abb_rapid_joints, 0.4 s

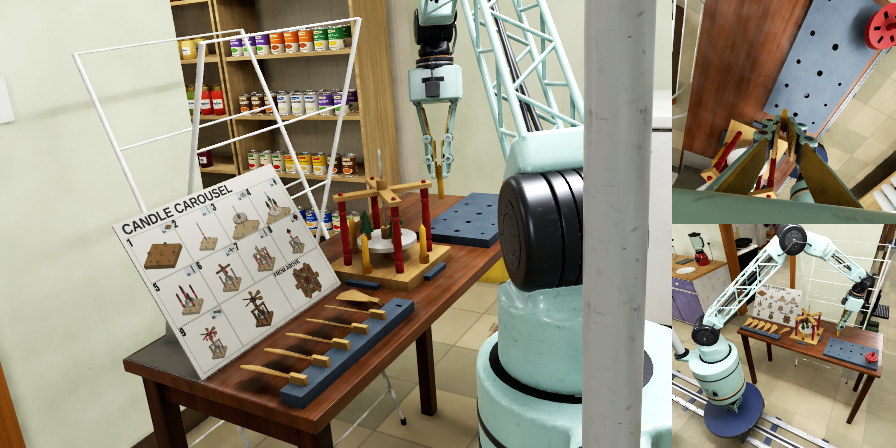R joints 67 44 80 3 67 16, 366 -760 168, -3 20 -98, -100 -9 1, 12. Torso joints 25. Base. Camera -14 801 579, 37 -87 -31, -93 -36 -11
MoveAbsJ [67.4,44.0,80.4,3.2,66.9,15.9], vmax, fine, tool0;
g_MoveTo 12.2;
Set_torso [24.6];
Set_base [0.0,0.0,0.0];

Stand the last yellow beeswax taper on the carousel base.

MoveAbsJ [64.0,39.4,92.1,8.6,59.5,30.0], vmax, fine, tool0;
g_MoveTo 0.0;
Set_base [-0.1,0.0,0.0];
